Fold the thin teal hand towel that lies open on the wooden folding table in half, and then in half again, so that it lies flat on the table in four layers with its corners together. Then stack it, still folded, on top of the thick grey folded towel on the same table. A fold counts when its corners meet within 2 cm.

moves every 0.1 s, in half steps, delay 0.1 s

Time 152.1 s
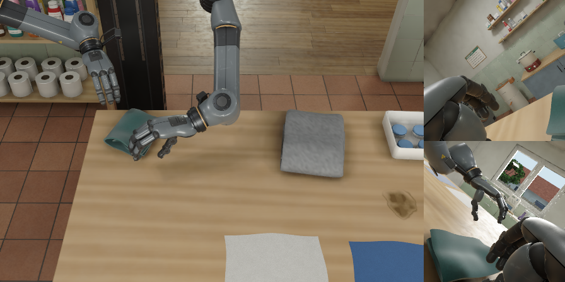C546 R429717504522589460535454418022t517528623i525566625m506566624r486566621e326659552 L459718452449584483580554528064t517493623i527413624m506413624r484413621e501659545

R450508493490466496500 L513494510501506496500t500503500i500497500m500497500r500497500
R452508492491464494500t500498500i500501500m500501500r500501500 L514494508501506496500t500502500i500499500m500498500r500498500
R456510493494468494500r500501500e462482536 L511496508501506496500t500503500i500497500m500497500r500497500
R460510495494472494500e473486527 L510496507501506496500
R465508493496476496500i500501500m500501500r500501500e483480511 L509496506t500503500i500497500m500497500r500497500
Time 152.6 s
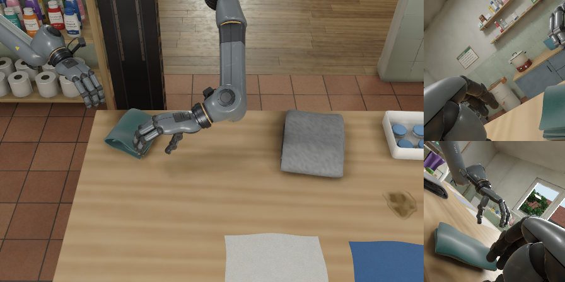C546 R417719502538584462556446437025t517526623i525567625m506568624r486568621e312651561 L463717455452587486583550524071t517497623i528409625m506409624r483409621e505657545

R475508495499484499500e493472493 L507498504501502499500i500498500
R486504494499490499500e501470482 L506500503t500502500
R504504501500490494500e521456453 L503500503500502500500
R501504501500490494500e540418422 L503500503499504499500
R483500492497492500500e543410428 L503500503
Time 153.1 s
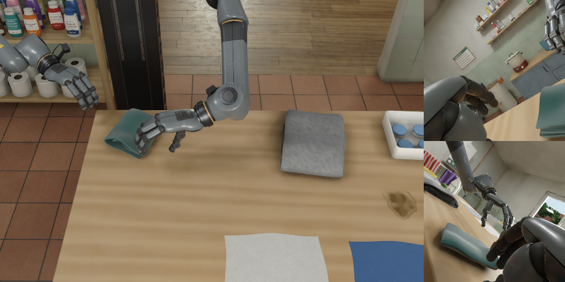C546 R413721503546582466562442447026t517525623i525568625m506568624r485569621e311643557 L464716456453587488585549522076t516500623i528407625m506407624r483407621e505656544

R480498489e525444463 L504498501501502499500
R491500497 L504498504
hold
L500498503
hold
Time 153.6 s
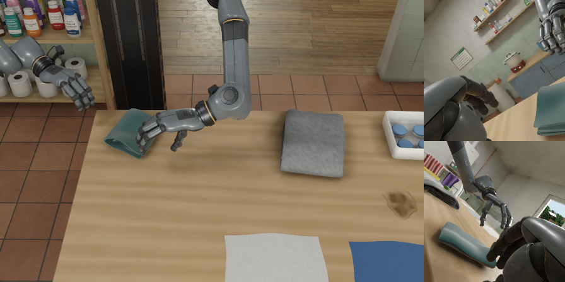C546 R410721501547582466564442449026t517525623i525568625m506568624r485569621e317631548 L465716457453588489585548521076t516500623i528407625m506407624r483407621e505656544

hold
R497500503t500498500i500502500m500502500r500502500 L497500506500508494500t500501500i500499500m500499500r500499500
R489500506499502499500 L494498514501516487500t500504500i500496500m500496500r500496500
R484502507i500501500m500501500 L490496521501524484500
R483504509499502499500 L489496526503528483500
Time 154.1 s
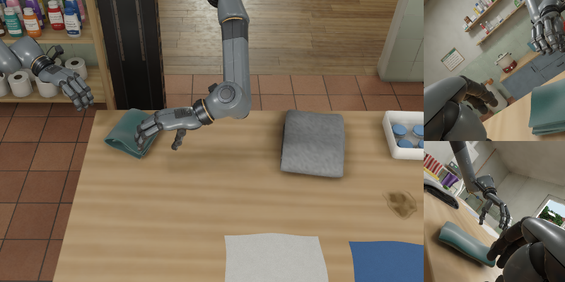C546 R408721502547581465563442449029t517524623i526570625m506570625r485570621e316631548 L465716459458591493589542514081t516502623i528405625m506405624r483405621e505654543

R483504509499502499500 L487496524501528482500
R483504509497502497500 L489496526501528482500
R484502507 L492496526501528482500
R484502507499502499500 L490496527498530482500
R483502509497502500500 L489502528497530483500
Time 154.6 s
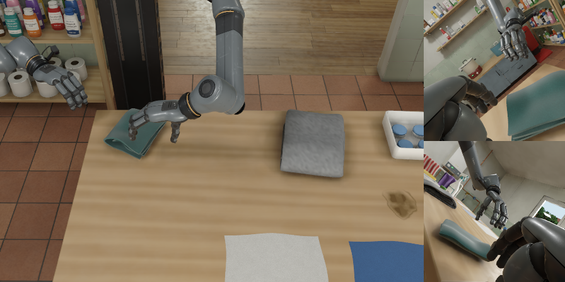C546 R404722504547580463561440449030t517524623i526570625m506570625r485571621e314631551 L462716466474596503596526489084t516504623i528403625m506403624r483403621e502649540

R482504510496502499500 L492506528498530484500
R483504509e499498501 L492512528498532484500
R482504507499502499500e501494499 L493518527500532486500
R483502506499502499500e503494497 L493518527498532487500
R483504509499502499500e501496499 L493518527497530489500
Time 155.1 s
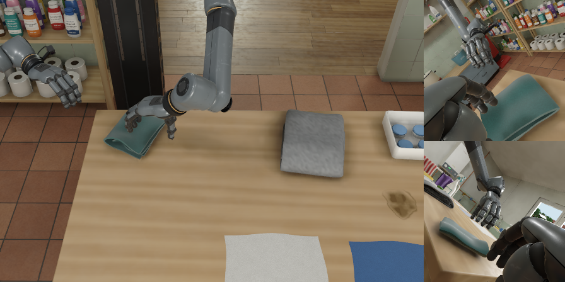C546 R399723506548578460560438449030t517524623i526570625m506570625r485571621e312631552 L461719474489599507591512460084t516504623i528403625m506403624r483403621e499645537

R486502509e501498499 L493520524499528490500
R487500507499502499500e501498499 L494518520500522492500
R489502506499502499500e504498496 L496526513499514493500
R492502503e504498496 L500534506499506496500
R493502501499500499500e506498494 L500536503500502500500
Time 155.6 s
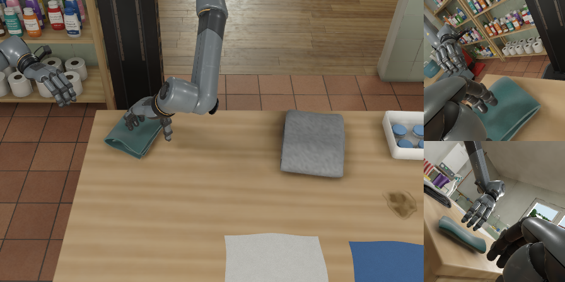C546 R395724508548577458558436449030t517524623i526570625m506570625r485571621e313629552 L459725479499600506581505442084t516504623i528403625m506403624r483403621e495646536

R494500503e504498496 L500530500
Re503498497 L500518500
R499500501
hold
hold
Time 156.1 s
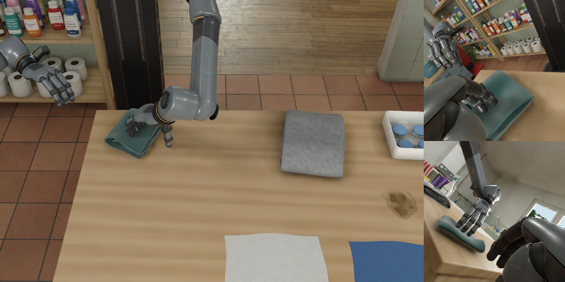C546 R394724508549577458558436450030t517524623i526570625m506570625r485571621e313628551 L459730479498600506581505442084t516504623i528403625m506403624r483403621e489651536

hold
L500502500r500500499
hold
L500504503499496499500m500500501
L501504507499488499500
L506502511500480500500r500500501
L506502514500474500500m500499500
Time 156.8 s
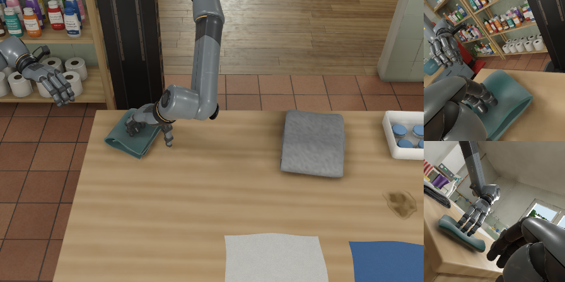C546 R394724508549577458558436450030t517524623i526570625m506570625r485571621e313628551 L459730479498600506583505445084t516504623i528404625m506404625r483403620e494649537

L506504517500468500500i500499500
L506504520500464500500m500499500
L504502521500464500500
L504502521500462500500i500498500
L502504521500462500500m500499500
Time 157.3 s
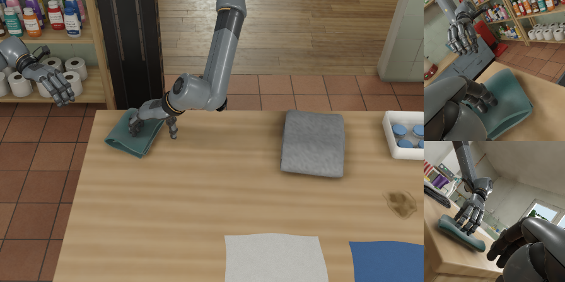C546 R394724508549577458558436450030t517524623i526570625m506570625r485571621e313628551 L461730484497600505596505472084t516504623i528404625m506403625r483402621e512645543

L502504521500462500500r500502500
L500504520503464500500
L499504521503464500500
L497504523500462500500
L496504521500462500500m500501500
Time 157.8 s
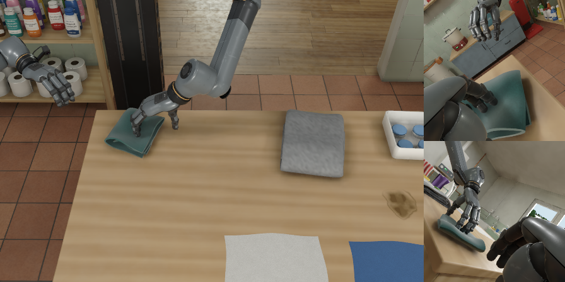C546 R394724508549577458558436450030t517524623i526570625m506570625r485571621e313628551 L460731489495600504600505507085t516504623i528402625m506402624r483403621e524642552

L496504521501464499500i500501500
L494504520501464499500
L495504523500462500500m500502501
L495504525500462500500
L495504525501464499500i500499500m500503501
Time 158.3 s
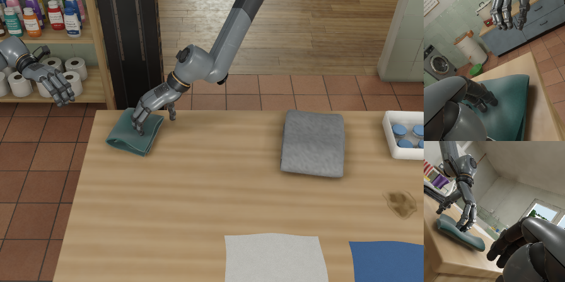C546 R394724508549577458558436450030t517524623i526570625m506570625r485571621e313628551 L459731494494600501591505542085t516504623i528404625m506401624r483403621e532637558

L495506525501464499500
L492506526503462500500m500504500
L490504524503462500500i500499499
L492504526501462499500m500505500
L493506527501464499500
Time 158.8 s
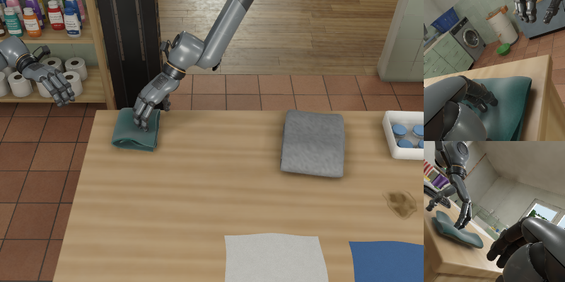C546 R394724508549577458558436450030t517524623i526570625m506570625r485571621e313628551 L456730500493600499571506571085t516504623i528404625m506401625r483403621e530624555

L496506530501464499500m500505500
L497504531501462499500r500500499
L497504534503462497500i500499500r500499500
L497506531503464497500r500499500
L496506527501468499500
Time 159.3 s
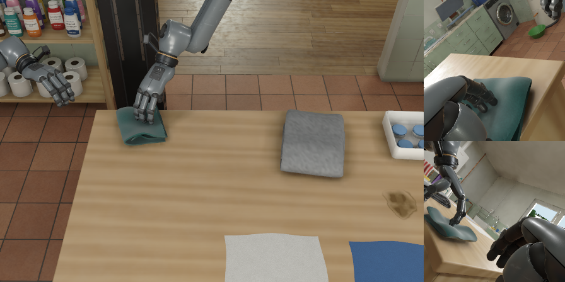C546 R394724508549577458558436450030t517524623i526570625m506570625r485571621e313628551 L454730508494600496542506591085t516504623i528403624m506402624r483403621e521614546

L497506523501472499500m500505501
L500506525504478499500i500499501
L504506530504484499500
L509506531501490499500
L510506530i500501500
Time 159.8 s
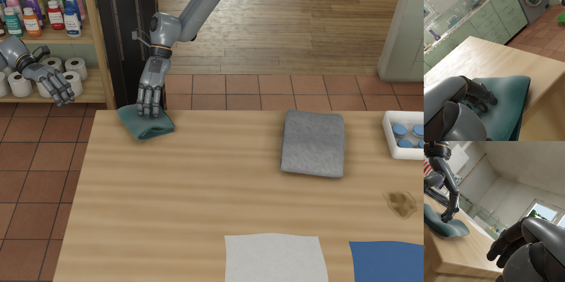C546 R394724508549577458558436450030t517524623i526570625m506570625r485571621e313628551 L453730514495600495520506598086t516504623i528402625m506402625r483403621e519616544

L510506524m500507500
L507506518
L506506511
hold
hold
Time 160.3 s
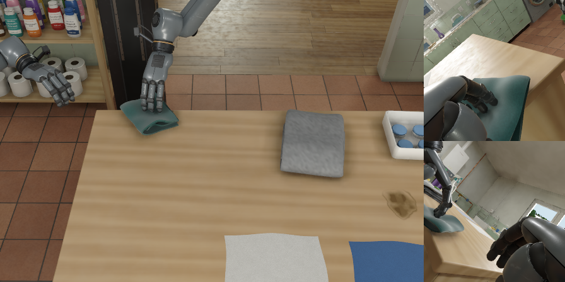C546 R394724508549577458558436450030t517524623i526570625m506570625r485571621e313628551 L455730519495600494518507598084t516504623i528403625m506403624r483403621e521617546

L501486501503506500500t500498500i500501499m500504500r500502500e513490513
L500468497504512501500t500495501i500501500m500502500r500505500e528480528
L501468493503518500500t501484501i500507501m500504500r501506500e533480532
L501476490501522499500t500496500i500505500m500503500e529492531
L500486486501528499500t500496500i500504500r500504500e527500530
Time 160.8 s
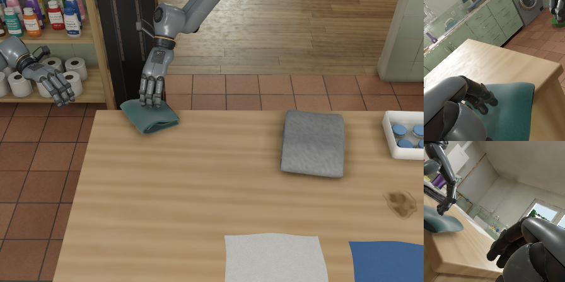C546 R394724508549577458558436450030t517524623i526570625m506570625r485571621e313628551 L455726519495600496527505596075t517497624i528405625m506406624r483408621e526614551

L501494484500532500500t500489500i500508500m500506500r500505500e524502527
L503496483500534500500t500501500i500502500m500503500r500501500e520502522
L503496483501536499500t500496500i500502500m500502500r500502500e517504520
L503496483500536500500t500504499m500502500e511504514
L501496484500534500500t500497500i500502500r500504500
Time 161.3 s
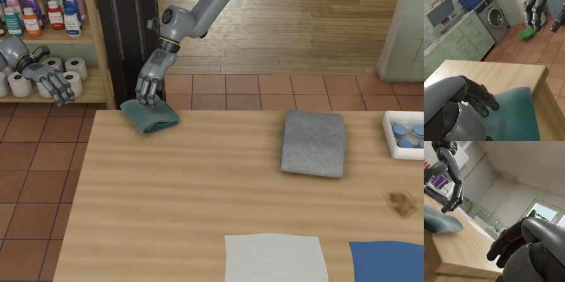C546 R394724508549577458558436450030t517524623i526570625m506570625r485571621e313628551 L455723515496600498555504584062t517491624i527413625m506412624r484412621e532614558

L500496483500534500500t501487499i499508500m500505500
L500496483500536500500t500498500i500503500r500504500
L501498484501534499500i500499499m500501500
L503496483501534499500t500497499i500503499m500503500r500504500
L501496484500536500500t500500499i500502500m500502500r500502500
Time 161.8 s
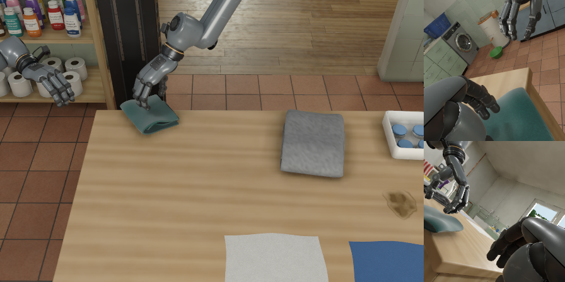C546 R394724508549577458558436450030t517524623i526570625m506570625r485571621e313628551 L456723510496600500579503561053t517486624i527417625m506416624r484417621e533616559

L501496484500536500500t500497500i500503500r500504500
L501496484500534500500t500488499i499507500m500505500
L500496483500534500500t500498500i500505500r500504500
L500498483500534500500m500505500r500503500
L500498483500536500500t500498500i500502500m500501500r500503500
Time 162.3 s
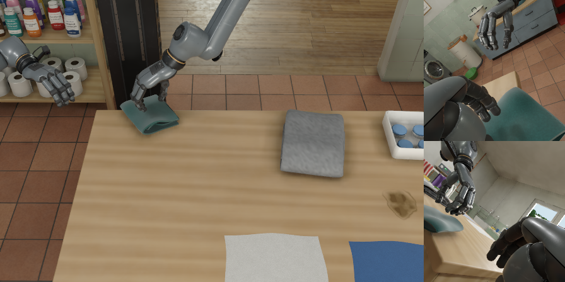C546 R394724508549577458558436450030t517524623i526570625m506570625r485571621e313628551 L456722506497600501595503531038t517478623i526424625m506422624r485422621e532621557

L500502486499536499500t500492499i500504499m500501499
L498506487499534499500t500501500i500501500m500501500
L500510489501532499500m500502500
L499512490501530499500t500506501
L497520492500522500500
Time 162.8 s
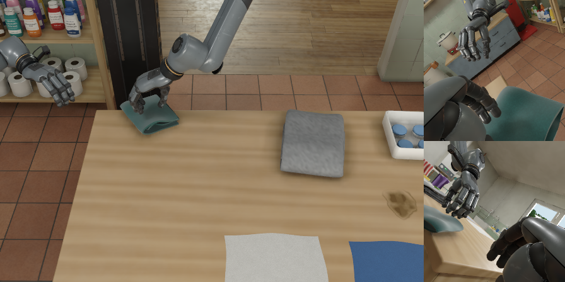C546 R394724508549577458558436450030t517524623i526570625m506570625r485571621e313628551 L456723502498600502600502498037t517479623i526426624m506424624r485425621e527625551

L500526494500514500500
L501530499500508500500
L500530500
L500520500
hold
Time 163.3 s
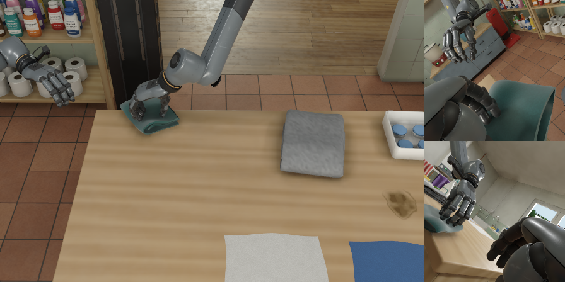C546 R394724508549577458558436450030t517524623i526570625m506570625r485571621e313628551 L456730501498600503599503485040t517482624i526425625m506425624r485425621e523631548

hold
Li500499500m500499501
hold
hold
L501504501500498500500
